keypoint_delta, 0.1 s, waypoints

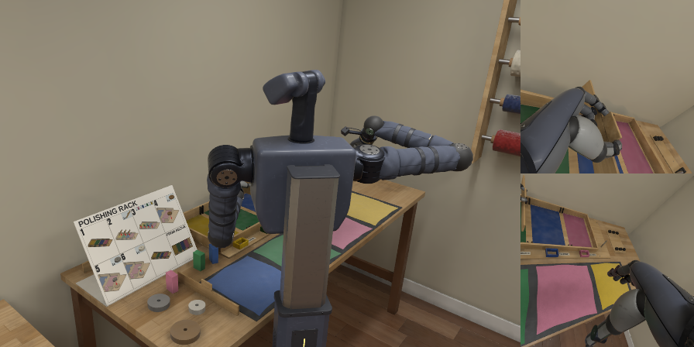R 404 662 1748, 0 100 0, -14 0 99, 96, tips 15 -12 123, 21 106 124, 4 106 125, -13 107 122, -28 104 102. L -30 849 1968, 63 21 75, 76 2 -65, 29, tips 15 -16 124, 15 -76 125, 6 -45 63, -10 -43 56, -22 -42 51. Base. Camera 1009, 1 38 93, 100 -4 0

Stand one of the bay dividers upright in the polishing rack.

R499501500 L510551509490478514513480494t502484497i501515498m500500500r500500500l501501500 B500500500
